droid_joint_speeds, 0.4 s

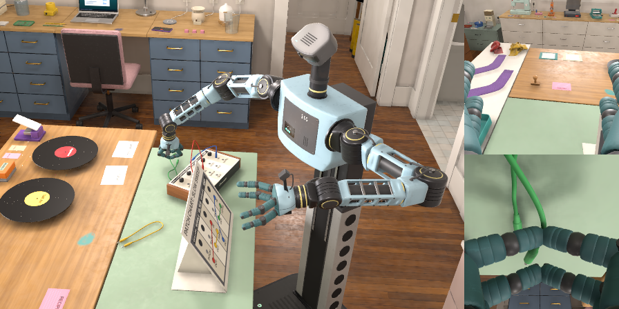R joints 21 73 -53 61 72 -61 22, 325 -649 41, -14 -24 -96, 86 -51 0, 0, tips 19 -5 111, 19 7 111, -19 5 110, -19 -6 110. L joints 75 99 -69 119 -61 15 -114, 545 329 521, 88 -45 -15, -45 -89 0, 112, tips 19 66 131, 19 -66 131, -19 -66 131, -19 66 131. Torso joints 823. Base. Camera 1134 1234 1374, -43 -72 -54, -86 50 2

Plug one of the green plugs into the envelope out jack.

[0.00, 0.06, 0.00, 0.06, 0.02, -0.02, 0.02, 1.00, 0.000, 0.000, 0.000, 0.000, 0.000, 0.000, 0.000, 0.000, 0.000, 0.000, 0.000, 0.000, -0.01, 0.00, 0.06, 0.00, -0.05, 0.04, 0.08, 0.00, 0.000, 0.000, 0.000, 0.000, 0.000, 0.000, 0.000, 0.000, 0.000, 0.000, 0.000, 0.000, 0.003, 0.000, 0.000, 0.000]
